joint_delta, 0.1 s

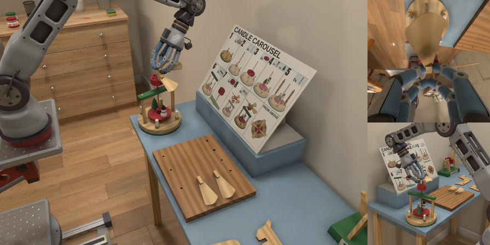R joints 2 38 77 -10 102 76, 794 -61 250, -59 -14 -79, 22 -98 1, 6, tips 18 -11 146, 18 12 146, -18 4 146, -18 -6 146. Torso joints 380. Base. Camera 493 -954 727, 32 72 -62, 91 -41 0

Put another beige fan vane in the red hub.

R501504504502493493494t500516492i500477488m500479488r500520489 B500500500
